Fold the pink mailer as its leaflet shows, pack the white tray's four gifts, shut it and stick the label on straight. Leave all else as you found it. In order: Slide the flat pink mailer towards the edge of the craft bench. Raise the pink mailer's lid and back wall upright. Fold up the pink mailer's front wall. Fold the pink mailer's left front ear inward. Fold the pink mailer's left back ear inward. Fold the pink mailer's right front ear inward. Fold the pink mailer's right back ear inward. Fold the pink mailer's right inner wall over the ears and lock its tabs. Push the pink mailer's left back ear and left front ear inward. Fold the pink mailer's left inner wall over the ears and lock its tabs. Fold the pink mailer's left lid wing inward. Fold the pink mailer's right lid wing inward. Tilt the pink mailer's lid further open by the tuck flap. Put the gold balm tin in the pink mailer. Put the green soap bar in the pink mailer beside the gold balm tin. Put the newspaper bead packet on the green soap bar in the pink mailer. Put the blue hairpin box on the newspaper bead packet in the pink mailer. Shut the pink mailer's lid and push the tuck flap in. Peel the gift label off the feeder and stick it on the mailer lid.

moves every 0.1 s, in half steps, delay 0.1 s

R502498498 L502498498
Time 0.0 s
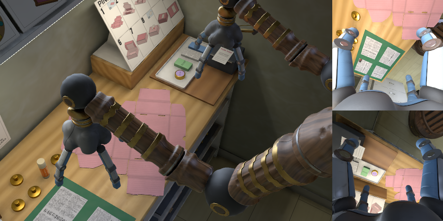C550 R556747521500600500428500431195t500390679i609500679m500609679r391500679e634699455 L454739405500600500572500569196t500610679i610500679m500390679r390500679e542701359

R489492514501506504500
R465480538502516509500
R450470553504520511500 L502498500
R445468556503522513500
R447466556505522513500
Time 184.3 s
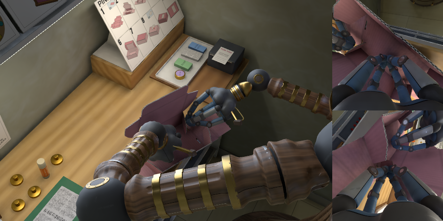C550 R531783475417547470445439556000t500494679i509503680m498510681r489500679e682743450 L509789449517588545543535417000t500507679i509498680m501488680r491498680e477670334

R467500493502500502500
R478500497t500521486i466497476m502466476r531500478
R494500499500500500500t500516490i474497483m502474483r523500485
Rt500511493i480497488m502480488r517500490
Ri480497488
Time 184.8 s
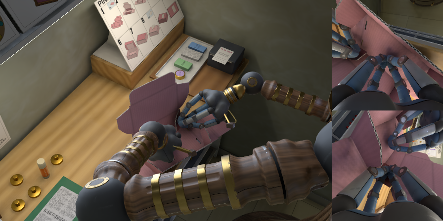C550 R525783473416547471446438556000t500493679i510503681m498510681r488500680e678744450 L509789449517588545543535417000t500507679i509498680m501488680r491498680e477670334

Rt500512493
Rt500515491i476498485m502476485r522500487
R502500500t500519489i471498481m502471481r526500483
R522498505t500521487i468498478m502468478r530500480
R545494510t500519488i470498480m502470480r527500482
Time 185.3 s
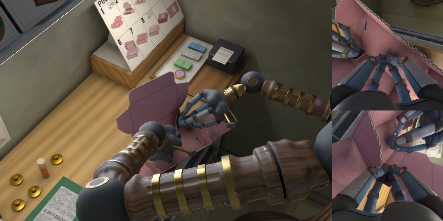C550 R525783474417547471445438556000t500493680i510503681m498510681r488500680e678744450 L509789449517588545543535417000t500507679i509498680m501488680r491498680e477670334

R559492512500500502500t500513492i478497487m502478487r519500489e548484504
R561494513497496503500t500515490i475497484m502475484r522500486
R557492510496494507500t500517489i472497482m502472482r525500484
R555492510496494509500t500521486i467497477m502467477r530500479
R557492510496494509500t500524484i463497472m502463472r535500475
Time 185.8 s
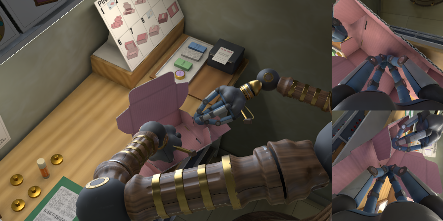C550 R541781477416543468446437556000t500493679i510503681m498510681r488500680e690740450 L509789449517588545543535417000t500507679i509498680m501488680r491498680e477670333

R559492512494492509500m502464473r534500476
R558494514494490511500t500509492i481498486m502480484r518500486
R557494518493490513500t500480500i515497497m502517499r484500498
R555496518493490513500t500456501i542498499m502541500r459500500
R554498517493490513500t500453502i543499501m502543501r456501502
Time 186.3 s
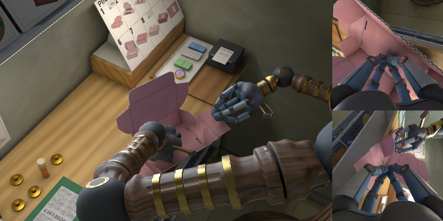C550 R557779480415533460448434555011t500484678i514501677m499514678r483500677e699736449 L509789449517588545543535417000t500507679i509498680m501488680r491498680e477670334

R551506519493488515500t500470500i531500501m500530500r465500502
R553516521493488515500t500486499i519500500m500520499r483500500
R550526523493490513500t500494499i510500499e489504514
R548536524493490513500
R535542518493490513500
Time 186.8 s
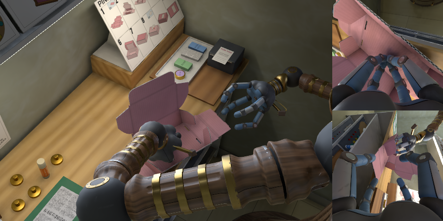C550 R571783486416520450452431554098t500441679i558500679m500558679r441500679e699735449 L509789449517588545543535417000t500507679i509498680m501488680r491498680e477670334

R519546508494490511500
R508550500494492507500
R503556497497494505500
R501560496497494505500e457516520
R499562496497494503500
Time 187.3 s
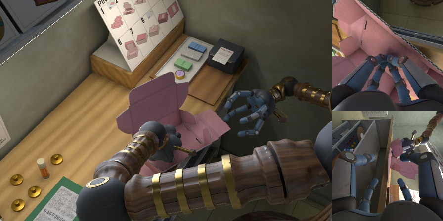C550 R576796487418509443455430555100t500440679i559500679m500560679r440500679e689740453 L509789449517588545543535417000t500507679i509498680m501488680r491498680e477670334

R497564495500496502500
R491562494
R484546486
R476526481
R463510472
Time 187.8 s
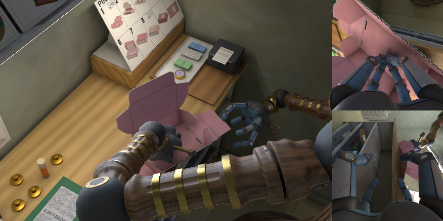C550 R573811485419506441455429555100t500440679i559500679m500560679r440500679e676744457 L509789449517588545543534417000t500507679i509498680m501488680r491498680e477670334

R456504466
R470500475
R490500492
hold
hold
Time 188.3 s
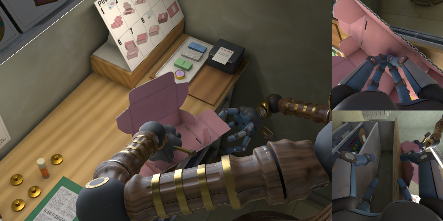C550 R565812479419507441454429554100t500440679i559500679m500560679r440500679e673745455 L509789449517588545543535417000t500507679i509498680m501488680r491498680e477670334

R504478501500500498500e524494503
R504458501503500497500e543488501
R504452501506500493500e547486498
R502450502508500491500e548484496
R498438500511500486500e558480498
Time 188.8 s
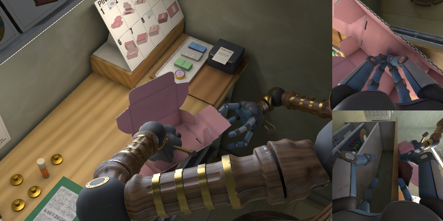C550 R566804480420512441451430552100t500440679i559500679m500560679r440500679e681743455 L509789449517588545543535417000t500507679i509498680m501488680r491498680e477670334

R491426494514500481500e561476501
R484424488514500481500e552478505
R476430487514502483500e535484509
R466440487512500484500e512492513
R456448487508500490500m501501500e489502514
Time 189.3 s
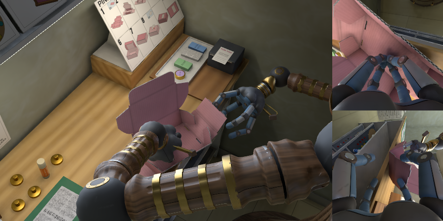C550 R562786478424535445439434543099t500440679i559500679m499559679r440500679e696737456 L509789449517588545543535417000t500507679i509498680m501488680r491498680e477670334

R443458488500500502500e468514507
R435468486493500513500m502502500
R446482486491500514500
R458490487491500512500i499502500m501503500
R464492486492502510500i498504500
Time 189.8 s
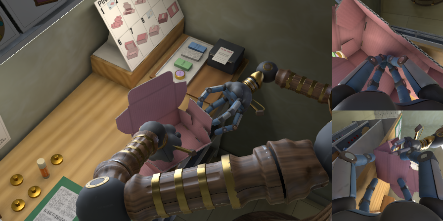C550 R547777474423530443441433545099t500440679i562497679m501559678r440500679e687740458 L509789450517587545543535417000t500507679i509498680m501488680r491497680e477670334

R466492487492502510500i497505500
R479496493i496506500m499500501
Ri496507500
Ri496508500m499499500
hold
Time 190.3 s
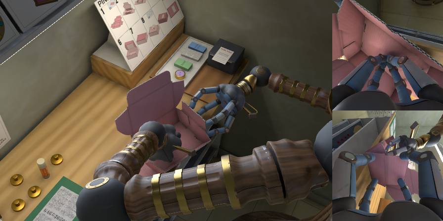C550 R541776472422523442445431547101t500440679i562496679m500561679r440500679e682742457 L509789450517587546543535417000t500507679i509498680m501488680r491497680e477670334

R502498502498500500500i496508499
R509500508498492500500i496508499
R514500513498486500500i496509499
R508500512500488500500
R498500508
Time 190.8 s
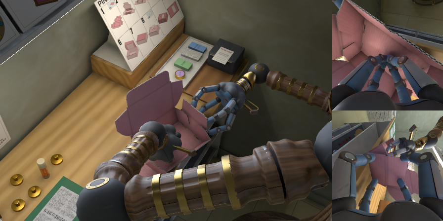C550 R543776474426522437442431544100t500440679i560501679m499560678r440500679e679743458 L509789450517587546543535417000t500507679i509498680m501488680r491497680e477670333

R491498512
R486496516i496504499m501500501
R480496506498502498500
R477496491i497503499
R480496488500504500500
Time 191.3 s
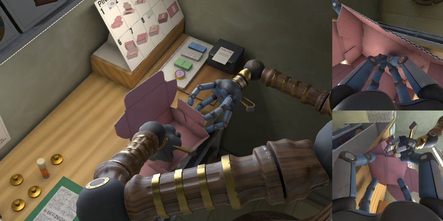C550 R539776476426522436442431543100t500440679i560501679m500560679r440500679e673745458 L509789450517587546543535417000t500507679i509498680m501488680r491497680e477670333

R483496486i497504499
R486498489503502495500
R488496491507502487500i498505500e502498511
R490496492511504486500
R491496492512502484500i498506501
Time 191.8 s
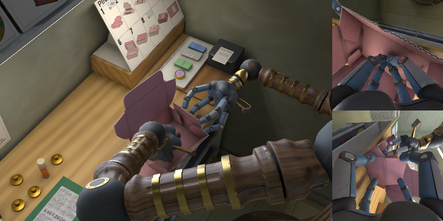C550 R535775473427529438439432540100t500440679i559499678m500560679r440500679e672745459 L509789450517587546543535417000t500507679i509498680m501488680r491497680e477670333

R491496494512502484500
R491496494514502484500
R495496495514502483500i498508500
R497498497512504482500
R496500499506504489500i498509500
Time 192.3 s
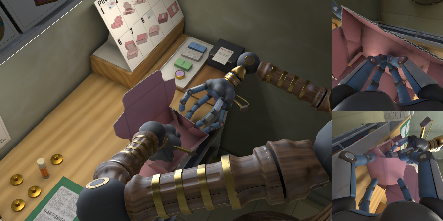C550 R534775471433547443429437532100t500440679i560498679m500560679r440500679e671745460 L508789450517587546543535417000t500507679i509498680m501488680r491497680e477670333

R498500500
hold
Ri497509499
hold
Ri497510499
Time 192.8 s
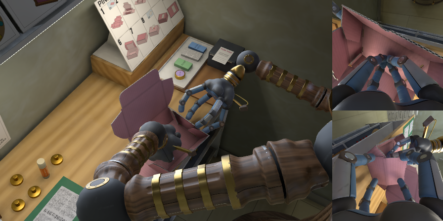C550 R534775471434550444428439531100t500440679i560499679m500560679r440500679e671745460 L508789450517587546543535417000t500507679i509498680m501488680r491497680e477670333

hold
R502500500500496498500i497510500
R506500501500492498500
R504500501500494500500
R502500500500496500500
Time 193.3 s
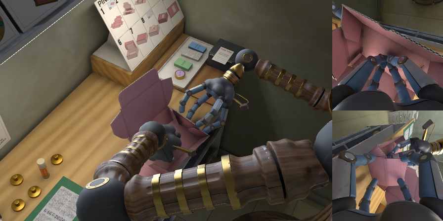C550 R535775471436550441426439528100t500440679i559503679m500560679r440500679e669745460 L508789450517587546543535417000t500507679i509498680m501488680r491497680e477670333

R502500509500488498500i499504500
R505500515498478500500
R509502516491482504500i498502499
R513504517486490509500m500500499
R517504516483492513500i500495500
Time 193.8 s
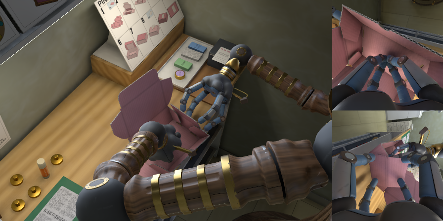C550 R536775474443545431425437521100t500440679i558507679m500560679r440500679e658747459 L509789450517587546543535417000t500507679i509498680m501488680r491497680e477670333

R515502515483494513500i502494500
R509500508490496508500i502495500
R502500500
hold
Ri500499500m500501501
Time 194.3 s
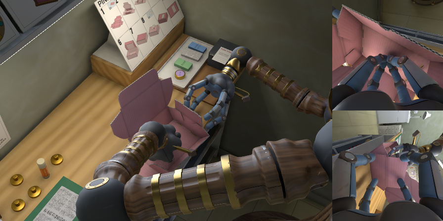C550 R538776477443533425430433524099t500440679i560501679m500559678r440500679e653748457 L509789450517587546543535417000t500507679i509498680m501488680r491497680e477670333

hold
R497500503
R490500510500502500500
R485498511
R485498511500502498500
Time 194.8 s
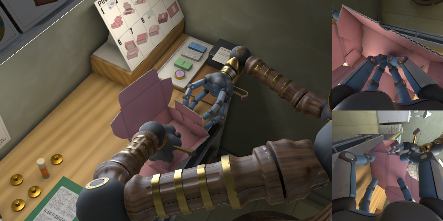C550 R537776478442533426430433525100t500440679i560500679m500559679r440500679e651748457 L509789450517587546543535417000t500507679i509498680m501488680r491497680e477670333

R487500512
R487500512
hold
hold
hold
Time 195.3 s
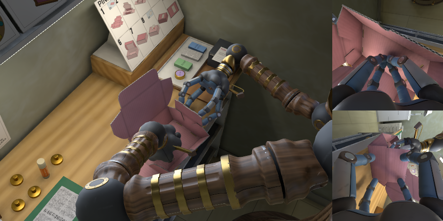C550 R534776481442534426429434525100t500440679i560500679m500560679r440500679e642748454 L509789450517587546543535417000t500507679i509498680m501488680r491497680e477670333

R494498489505506497500m499501500
R488494479509510494500
R488492477512508490500e543498517
R488494481515504489500
R487498485517502487500
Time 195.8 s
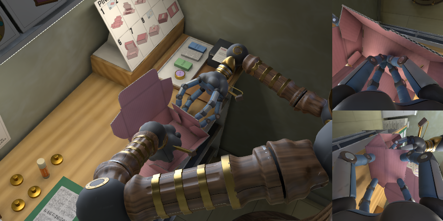C550 R531775478441543432427436524100t500440679i560500679m499560679r440500679e651748457 L509789450517587546543535417000t500507679i509498680m501488680r491497680e477670333

R488500487517502485500m501501500
R491500486517500485500
R491502486517500485500m501500500
R490506488518500483500
R494506491518500483500
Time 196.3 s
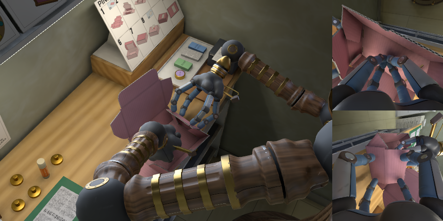C550 R528776475447561441418444515100t500440679i560500678m500560679r440500679e649748457 L509789450517587546543535417000t500507679i509498680m501488680r491497680e477670333

R494508491518500483500
R494508489520500484500
R494506491520500484500m499499500
R496504491518500483500i499500501m499499500
R496504491518500483500
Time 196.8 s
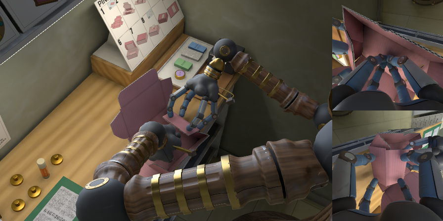C550 R527778473458577452411455507101t500440679i560500679m501560679r440500679e643748454 L509789450517587546543535417000t500507679i509498680m501488680r491497680e477670333

R497506493517500485500m499499500
R499504496512500490500m500498500
Ri499499500
Rm500499500
hold
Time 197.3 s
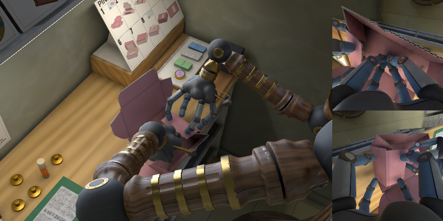C550 R526779472465585460407463503100t500440679i560501679m500560679r440500679e638748451 L509789450517587546543535417000t500507679i509498680m501488680r491497680e477670333

R502504498500500500500t500503500i497499500m500497500r503500500
R506504501497500503500i494499499m500495500r506500499
R509504504495500505500t500509498i486499497m500487497r514500497
R511504506493500505500t500516496i475499493m500476494r523500493
R509504508492500507500t500517496i475499493m500475493r523500493
R508506510492500509500t500513497i481500495m500481495r517500495
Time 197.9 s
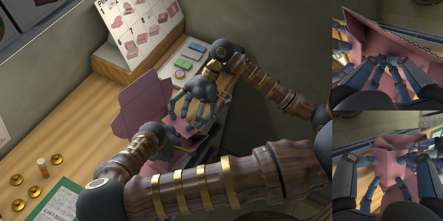C550 R527779473461581456409459505071t500454676i543500675m501544675r459500675e640748452 L509789450517587546543535417000t500507679i509498680m501488680r491497680e477670333

R509506508492500507500t500491503i515500505m499514505r485500505
R507504506495500503500i523499508m499523508r480500507
Ri526498507m498526507
Rt500496501i516498503m498517503
hold
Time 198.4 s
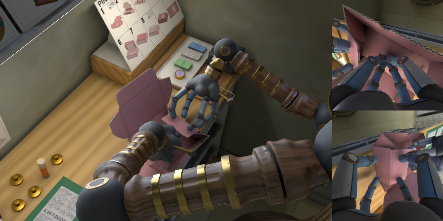C550 R528779474458578453411456507089t500448678i558500680m500557680r449500679e643748454 L509789450517587546543535417000t500507679i509498680m501488680r491497680e477670333

Rm499504501
Ri500499500m499500500
Rt500497501i500499500m499500500r497500500
R499502494505500497500t500497500i499500499m499499499
R494504491510500492500t500496500m499500499r496500500
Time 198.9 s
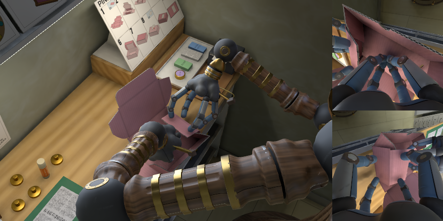C550 R528779474458578453410456506096t500446679i562499680m500562680r446500679e643748454 L509789450517587546543535417000t500507679i509498680m501488680r491497680e477670333

R492504488515500489500t500497500m500500499r496500500
R492504488517500485500i499500499m501499499
R494506491518500483500m501498499
R495506493517500485500t500501500i498500500r501500500
R497508493517500485500i495501500m501495500r502500500
